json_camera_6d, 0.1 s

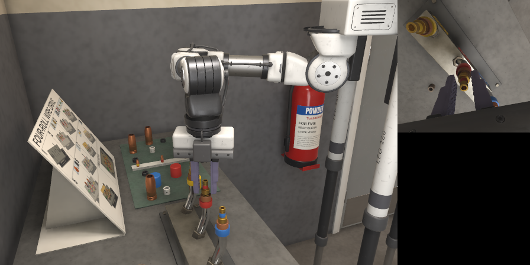R 13 107 636, 3 92 38, 99 1 -11, 23. Base. Camera 494, -3 -92 -38
{"arm": {"position": [0.013, 0.107, 0.636], "rotation": [0.107, -0.384, 0.917, 0.994, 0.012, -0.111], "gripper": 0.023}, "base": [0.000, 0.000, 0.000]}

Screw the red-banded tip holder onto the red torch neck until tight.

{"arm": {"position": [0.013, 0.107, 0.636], "rotation": [0.103, -0.386, 0.917, 0.994, 0.011, -0.108], "gripper": 0.015}, "base": [0.000, 0.000, 0.000]}
